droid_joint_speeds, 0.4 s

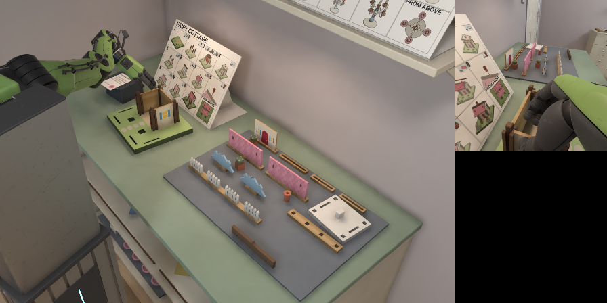R joints 35 56 33 -112 157, 247 -723 961, -23 -44 -87, -94 33 8, 26, tips 15 27 124, 24 67 125, 6 67 125, -10 40 66. Torso joints 756. Base. Camera -845 312 1859, 44 -63 -64, -81 -58 1

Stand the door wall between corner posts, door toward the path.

[-0.10, 0.08, 0.46, -0.03, -0.54, 0.71, 0.000, 0.000, 0.000, 0.000, 0.000, 0.000, 0.000, 0.000, 0.000, 0.000, 0.000, 0.000, 0.000, 0.000, 0.000, 0.000]
